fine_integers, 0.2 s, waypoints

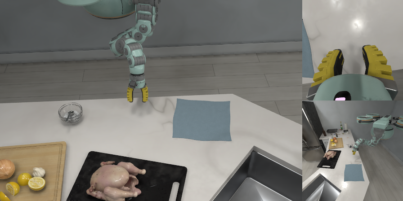R 430 -269 101, 21 -25 -95, -74 -67 1, 41. Camera 1414 -1152 1279, -53 52 -67, 72 69 -3
42965,-26888,10125,27097,-11982,4422,4130

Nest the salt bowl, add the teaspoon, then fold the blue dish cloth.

47157,-21753,9434,27320,-12331,3783,3987
